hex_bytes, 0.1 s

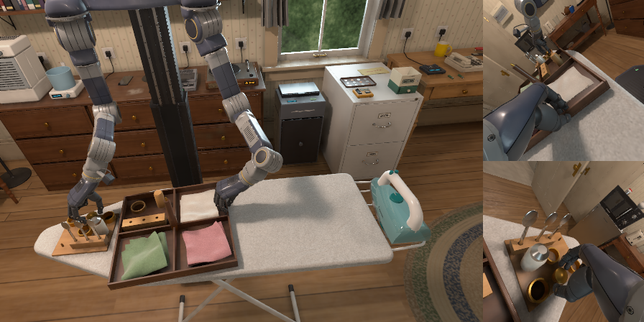R -538 731 629, 0 100 0, -77 0 -64, 37, tips 15 21 124, 24 72 125, 7 73 125, -10 40 66, -22 40 59. L -87 743 672, -14 99 -1, 99 14 8, 1, tips 16 -40 124, 21 -55 126, 4 -55 126, -13 -54 122, -28 -51 108. Base. Camera 1649, -3 64 77, 100 5 0

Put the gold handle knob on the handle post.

800800800800800800B928018218017FA7D47FB8007D47FB800800800800800800800800800800800800FFF7F3801800800800800800800800800800800800800800800800800
